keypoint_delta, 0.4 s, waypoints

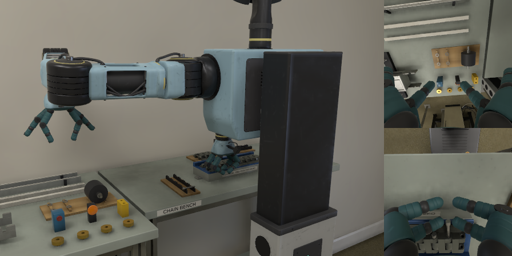R 115 456 1277, 1 100 0, -85 0 -52, 12, tips 19 -14 109, 19 14 109, -19 14 109, -19 -14 109. L -384 262 1068, 0 100 0, 90 0 43, 112, tips 19 92 115, 19 -92 115, -19 -32 131, -19 31 132. Base. Camera 483, 0 22 98, 100 -1 0

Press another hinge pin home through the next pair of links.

R504500493497499498504499503t500501500i500500500m500499500r500500500 L500500500t500500500i500500500m500500500r500500500
